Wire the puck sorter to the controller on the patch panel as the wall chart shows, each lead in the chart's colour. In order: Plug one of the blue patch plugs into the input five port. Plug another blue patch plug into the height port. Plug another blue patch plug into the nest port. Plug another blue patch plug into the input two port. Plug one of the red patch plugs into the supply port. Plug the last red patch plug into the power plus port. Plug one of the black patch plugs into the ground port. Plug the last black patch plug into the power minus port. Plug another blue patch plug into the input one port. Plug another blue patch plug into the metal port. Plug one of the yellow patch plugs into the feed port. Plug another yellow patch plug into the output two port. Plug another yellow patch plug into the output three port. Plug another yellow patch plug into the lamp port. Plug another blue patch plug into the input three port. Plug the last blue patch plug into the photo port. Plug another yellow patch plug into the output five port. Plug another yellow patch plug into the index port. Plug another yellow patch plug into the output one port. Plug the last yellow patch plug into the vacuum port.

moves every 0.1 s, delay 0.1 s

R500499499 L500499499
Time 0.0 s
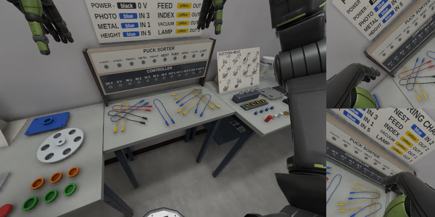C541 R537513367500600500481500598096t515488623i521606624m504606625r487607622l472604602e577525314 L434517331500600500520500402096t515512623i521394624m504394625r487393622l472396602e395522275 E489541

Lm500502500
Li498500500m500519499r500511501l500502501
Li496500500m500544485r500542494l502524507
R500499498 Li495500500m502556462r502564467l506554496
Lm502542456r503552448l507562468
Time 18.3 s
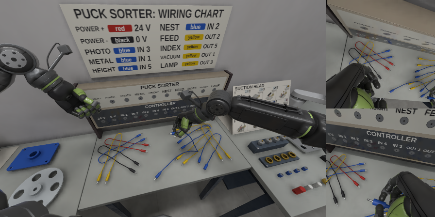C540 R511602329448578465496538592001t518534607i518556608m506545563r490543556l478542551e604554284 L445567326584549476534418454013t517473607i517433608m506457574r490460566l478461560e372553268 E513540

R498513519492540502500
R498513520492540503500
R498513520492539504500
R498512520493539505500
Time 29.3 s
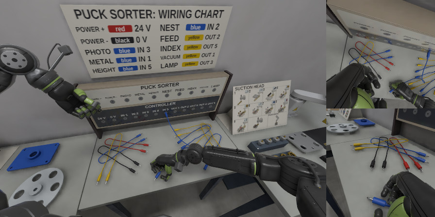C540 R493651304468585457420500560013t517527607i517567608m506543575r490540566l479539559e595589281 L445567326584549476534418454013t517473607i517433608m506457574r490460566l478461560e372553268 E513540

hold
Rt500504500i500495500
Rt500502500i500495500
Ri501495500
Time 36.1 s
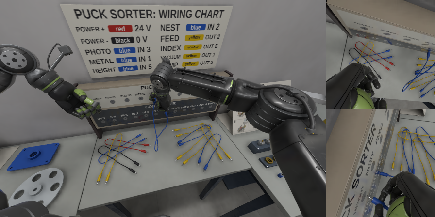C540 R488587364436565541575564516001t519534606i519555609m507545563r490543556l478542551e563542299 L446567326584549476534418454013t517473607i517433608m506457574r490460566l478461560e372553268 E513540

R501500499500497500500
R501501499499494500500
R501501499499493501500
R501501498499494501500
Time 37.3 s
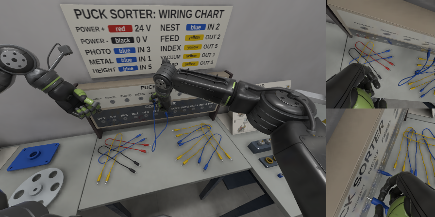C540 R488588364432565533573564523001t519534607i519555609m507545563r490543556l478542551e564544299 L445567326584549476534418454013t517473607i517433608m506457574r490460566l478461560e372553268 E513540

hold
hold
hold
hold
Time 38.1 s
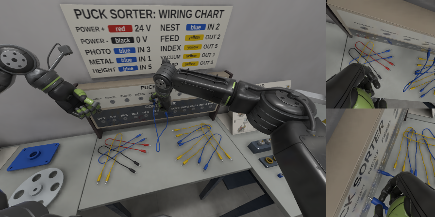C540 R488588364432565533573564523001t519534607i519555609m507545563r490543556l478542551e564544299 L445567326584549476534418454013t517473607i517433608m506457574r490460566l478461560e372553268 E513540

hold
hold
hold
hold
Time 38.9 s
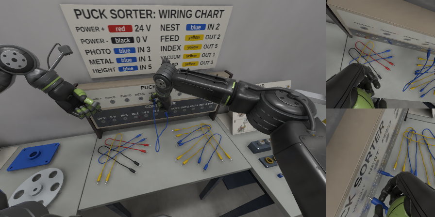C540 R488588365432565533573564523001t519534607i519555609m507545563r490543556l478542551e564544299 L445567326584549476534418454013t517473607i517433608m506457574r490460566l478461560e372553268 E513540

R499498504
R501497504
R503495503500500500500
R504494504t501511494i502490494
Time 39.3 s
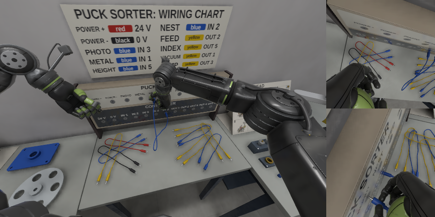C540 R488588367432566533573564523001t518534607i519555609m507545563r490543556l478542551e562544300 L445567326584549476534418454013t517473607i517433608m506457574r490460566l478461560e372553269 E513540

R503495505t501513493i502488493
Rt502514492i503487491
Rt503516491i503485490
Rt504517489i502483487
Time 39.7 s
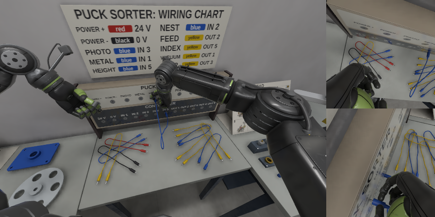C540 R488587368432566533573564523001t517534607i519555609m507545563r490543556l478542551e562544300 L445567326584549476534418454013t517473607i517433608m506457574r490460566l478461560e372553269 E513540

Rt504518489
hold
hold
hold
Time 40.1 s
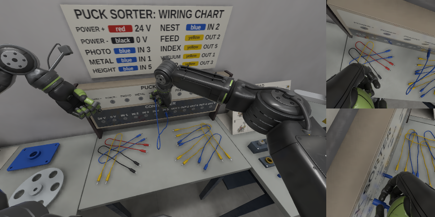C540 R488587368432566533573564523001t517534606i518556609m507545563r490543556l478542551e562544300 L445567326584549476534418454013t517473607i517433608m506457574r490460566l478461560e372553268 E513540

hold
hold
hold
R500496503498503500500
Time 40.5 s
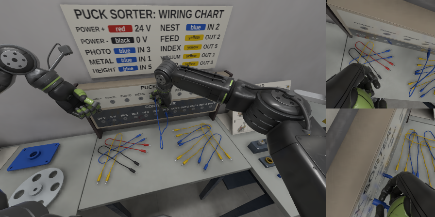C540 R488587368432566533573564522001t517534606i518555609m507545563r490543556l478542551e562544300 L445567326584549476534418454013t517473607i517433608m506457574r490460566l478461560e372553268 E513540

R499495507496505500500
R499495509497504500500
R499495509
R499497508
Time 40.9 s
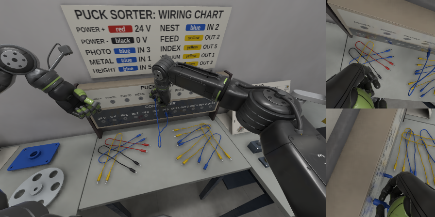C540 R487586371434568532574565516001t516535606i518556609m507545563r490543556l478542551e557544301 L445567326584549476534418454013t517473607i517433608m506457574r490460566l478461560e372553269 E513540

R499498507
R500499507
R501499508
R500498509
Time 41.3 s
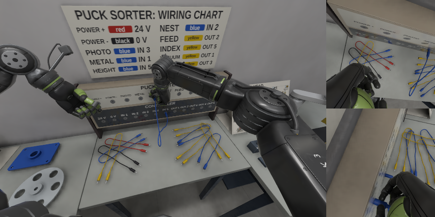C540 R487586372434568532574565516001t515535606i518556609m507545563r490543556l478542551e555544301 L445567327584549476534418454013t517473607i517433608m506457574r490460566l478461560e371553270 E513540

R500497509
R500497509
R501498508
R502498503
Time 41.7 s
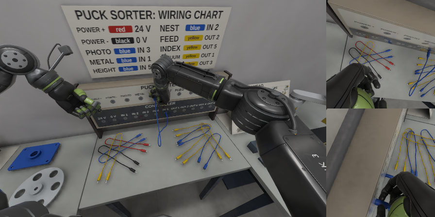C540 R487586372434568532574565516000t515535605i518556609m507545563r490543556l478542551e555544301 L445567327584549476534418454013t517473607i517433608m506457574r490460566l478461560e372553270 E513540

R503498499e504495500
R502498498
hold
R502498499
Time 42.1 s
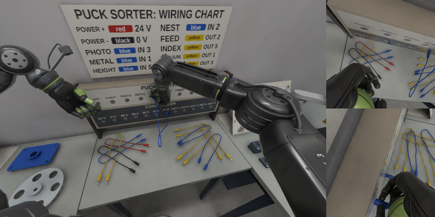C540 R487586371434568533574565516001t516535606i518556609m507545563r490543556l478542551e557543300 L445568326584549476534418454013t517473607i517433608m506457574r490460566l478461560e372553268 E513540

hold
hold
R502498498
R502498497t503517490i504482487
R502498498
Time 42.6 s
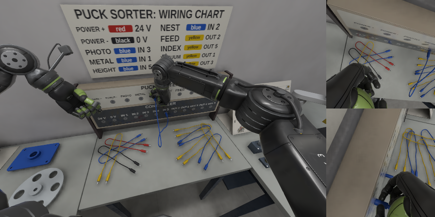C540 R488586370434567533574565516001t516535606i518556609m507545563r490543556l478542551e557543300 L446568326584549476534418454013t517473607i517433608m506457574r490460566l478461560e372553268 E513540

Rt502513493i503486491
Rt501505498i501495497
Rt500499500i500501500
Rt500497500i499503500
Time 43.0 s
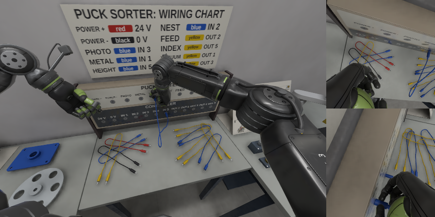C540 R488586370434567533574565516001t516535606i518556609m507545563r490543556l478542551e558543299 L446567326584549476534418454013t517473607i517433608m506457574r490460566l478461560e372553268 E513540

Rt500495500i499505500
R500499499t500490501i498513499m500499505r500498504l500498504
R500499499t501493501i499509499m500498507l500499503
Rt501497500m500499508r500498507l501498506
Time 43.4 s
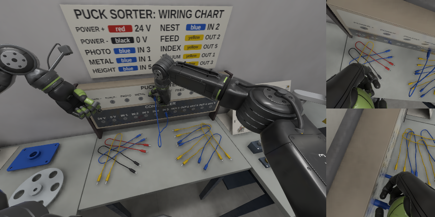C540 R488586371434567533574565517015t516525607i517568608m507544568r490541559l478541554e557543300 L446567326584549476534418454013t517473607i517433608m506457574r490460566l478461560e372553268 E513540

Rm500499507
R503497497r500500503l500500503
R506494495500500499500t500499500i500501500r500500502l500500502
R510489489501500498500m500500501r500500502l500500502
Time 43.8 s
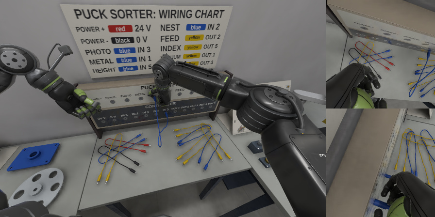C540 R489585369435568533575564517015t517526607i517568608m507543573r490541564l478540558e558542299 L446568326584549476534418454013t517473607i517433608m506457574r490460566l478461560e372553268 E513540

R513484482501499497500t500497500i500503499l501499502
R517481476502496495500r500500502
R519481474503491493500r500499501
R519482477504483492500
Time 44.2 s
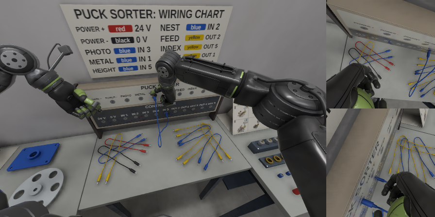C540 R495578361437571531578558523019t517523607i517571607m507543574r490541566l479539559e568537297 L446567326584549476534418454013t517473607i517433608m506457574r490460566l478461560e372553268 E513540

R518485482504475491500t500501500e526490491
R517487487505467491500i500499500e526494491
R517488491506463492500i499500500e526500492
R516489492507462494500t500503499i500497499e527505492
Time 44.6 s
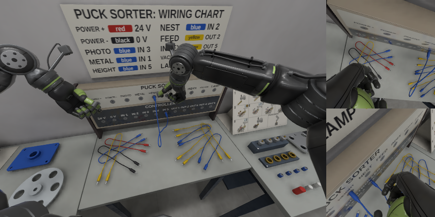C540 R502573355438578509565546560018t517524607i517570607m507543574r490540566l479539559e580534294 L445567326584549476534418454013t517473607i517433608m506457574r490460566l478461560e372553268 E513540

R515489492508461495500t500499500i500500501e526509492
R514489492509461496500t500502499i500498499e523509492
R514490492510461497500t500499500i500501500
R516496491510462499500t500502499i500498499
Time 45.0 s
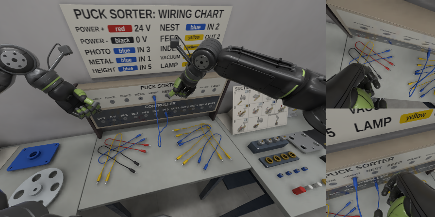C540 R508569351445582485523533592016t517525606i517569607m507543574r490540566l479539559e590538290 L445567326584549476534418454013t517473607i517433608m506457574r490460566l478461560e372553268 E513540

R520505490509464500500t500499501i500501501
R524521488508468501500t500502500i500498500
R527535485508471502500t500499501i500501501
R529547483507474503500t500502500i500498500
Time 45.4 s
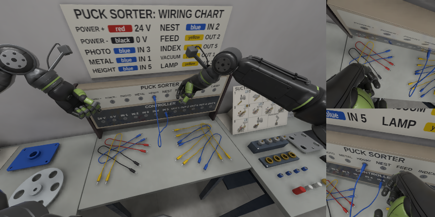C540 R518578346455584470476521595015t517526606i517568607m507543574r490540566l479539559e601551286 L445567326584549476534418454013t517473607i517433608m506457574r490460566l478461560e372553268 E513540

R530553483506476503500t500499500i500500501e523541481
R532556484505476503500t500502499i500497499e518539481
R533556485505476503500t500499500i500499500e513537482
R533557484504476504500t500501500e508536484
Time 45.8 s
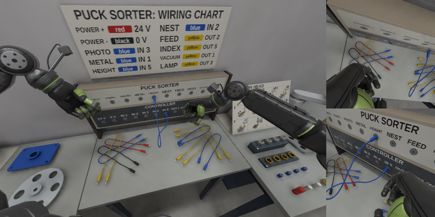C540 R531602339463585462444512582013t517527606i517567607m507543574r490540566l479539559e609568278 L445568326584549476534418454013t517473607i517433608m506457574r490460566l478461560e371553268 E513540

R532556483504476504500t500499500
R530557482504477504500t500501500
R527556483504479504500
R520550485503483504500
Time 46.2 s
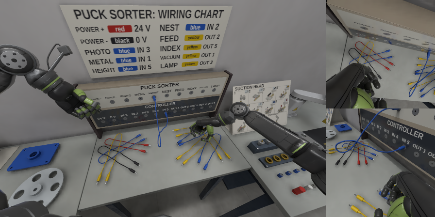C540 R545629331472585455418503557013t517527606i517567608m507543574r490540566l479539559e609582272 L445567326584549476534418454013t517473607i517433608m506457574r490460566l478461560e371553268 E513540

R512541487502487503500
R505527490501493501500
R501515493501497500500t500499500
R500506496
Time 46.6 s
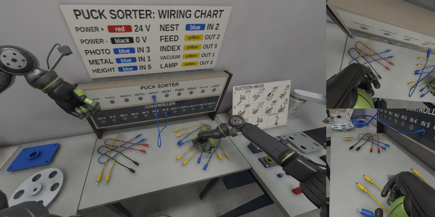C540 R547639328474585454413500549013t517527606i517567608m507543574r490540566l479539559e607589271 L445568326584549476534418454013t517473607i517433608m506457574r490460566l478461560e371553268 E513540

Re500498502
hold
hold
R499506494498500497500
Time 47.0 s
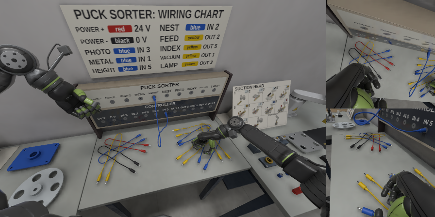C540 R547640328474585454413500549014t517526606i517567608m507543574r490540566l479539559e607588271 L445567326584549476534418454013t517473607i517433608m506457574r490460566l478461560e371553268 E513540

R498513488496500494500
R497518485496500493500
R497518487497501494500
R498516491
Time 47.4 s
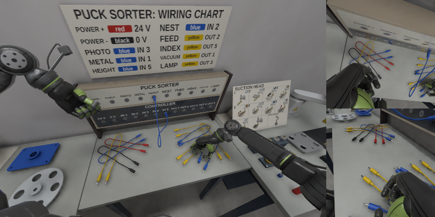C540 R546647323482584449414511549014t517526606i517567608m507543574r490540566l479539559e607590270 L445568326584549476534418454013t517473607i517433608m506457574r490460566l478461560e371553268 E513540

R499512496500500500500
R498508500504500505500
R496504503506500509500
R497502501504500507500
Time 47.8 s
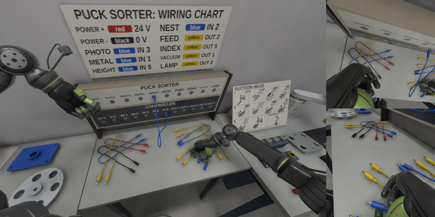C540 R545650323476585453413503550013t517526606i517567607m507543574r490540565l479539559e606593269 L445567326584549476534418454013t517473607i517433608m506457574r490460566l478461560e371553268 E513540

Ri500501500r499501501l500500501
hold
R500501499t501505500i501496500
Rr500500501
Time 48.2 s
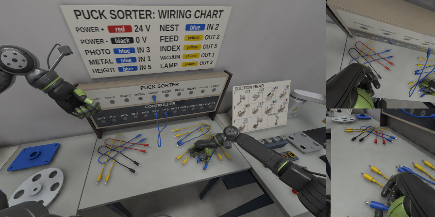C540 R544651324474585455413500550013t517527606i518567608m507543574r490540566l479539560e606594268 L445568326584549476534418454013t517473607i517433608m506457574r490460566l478461560e371553268 E513540

Ri500495500
Ri500495500
Rt500501500i500495500
Rt500501500i501495500
